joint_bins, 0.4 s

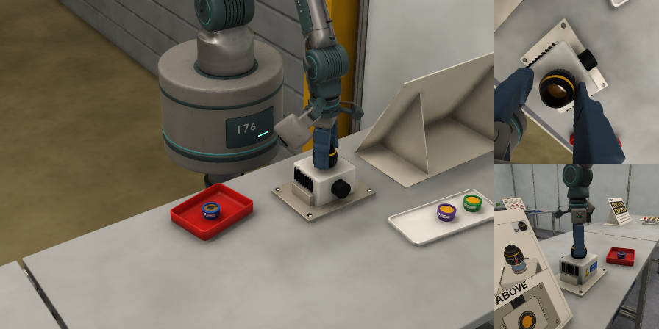R joints 1 31 118 0 31 138, 502 -10 107, 0 0 -100, 65 -76 0, 68. Torso joints 255. Base. Camera 1738 -909 1082, -73 42 -54, 50 86 -1

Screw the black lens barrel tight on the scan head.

128 126 128 127 129 128 199 128 128 128 128
